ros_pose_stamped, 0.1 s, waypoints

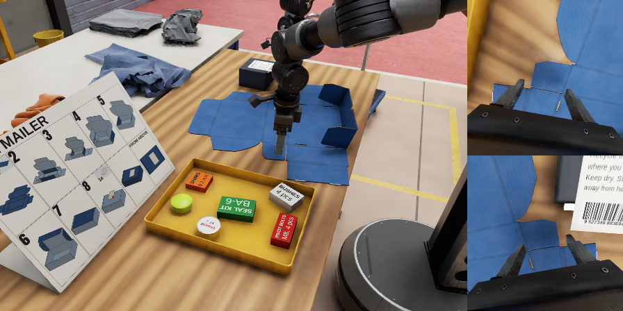R 593 -203 49, 4 6 -100, 7 -100 -6, 80. L 570 166 51, 5 -6 -100, 6 -100 7, 80. Base. Camera 526 1025 635, 16 -78 -60, -98 -20 0
right_pose: {position: {x: 0.5932, y: -0.2028, z: 0.0490}, orientation: {x: -0.999, y: -0.032, z: -0.022, w: 0.030}}
right_gripper: {position: 0.0800}
left_pose: {position: {x: 0.5701, y: 0.1655, z: 0.0511}, orientation: {x: 0.999, y: 0.031, z: 0.025, w: 0.032}}
left_gripper: {position: 0.0800}
base: {forward: 0.0000, left: 0.0000, turn_left: 0.000}

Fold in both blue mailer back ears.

right_pose: {position: {x: 0.5864, y: -0.1963, z: 0.0323}, orientation: {x: -0.999, y: -0.032, z: -0.023, w: 0.030}}
left_pose: {position: {x: 0.5685, y: 0.1636, z: 0.0331}, orientation: {x: 0.999, y: 0.031, z: 0.025, w: 0.032}}
base: {forward: 0.0000, left: 0.0000, turn_left: 0.001}
